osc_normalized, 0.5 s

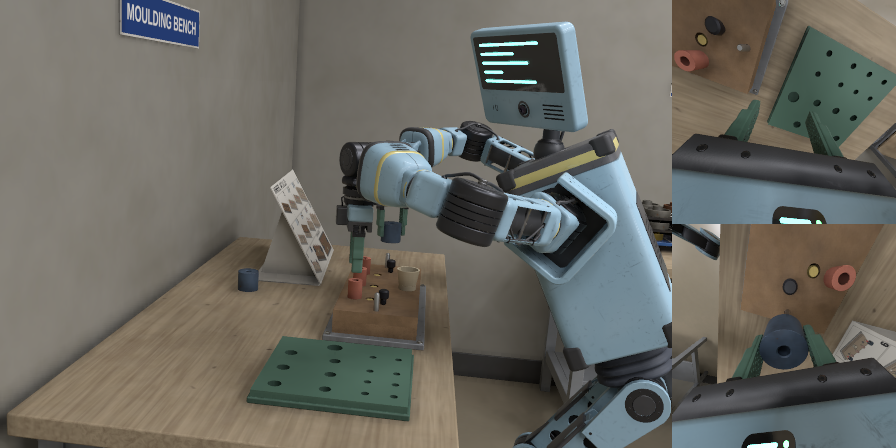R 507 -79 142, -2 -1 -100, 70 71 -2, 53. L 424 403 171, 0 0 -100, -43 90 0, 65. Base. Camera -59 1699 519, 37 -91 -19, -92 -39 6

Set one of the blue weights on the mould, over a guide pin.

[-0.008, 0.033, -0.095, 0.000, 0.000, 0.000, 0.22, 0.000, 0.000, 0.000, 0.000, 0.000, 0.000, -0.18, 0.000, 0.000, 0.000]
